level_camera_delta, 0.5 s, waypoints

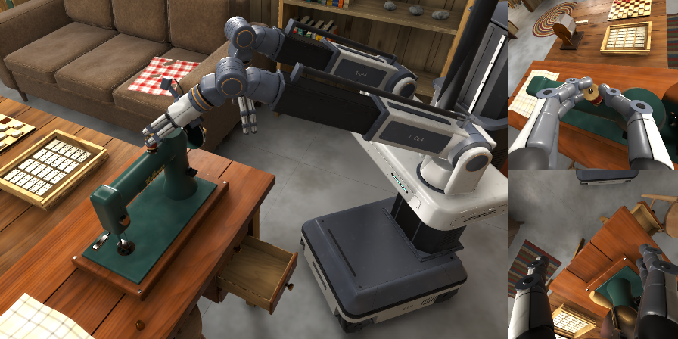R -39 671 929, 0 100 0, 31 0 -95, 126, tips 0 -75 146, 12 74 147, -12 74 147. L -245 575 715, -80 60 -2, 21 31 93, 10, tips 0 15 145, 12 -9 144, -12 -17 147. Camera 1614, 0 69 72, 100 1 0

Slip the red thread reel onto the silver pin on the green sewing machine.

R500500500 L500508500501500500490t500493498i500499500m500511496
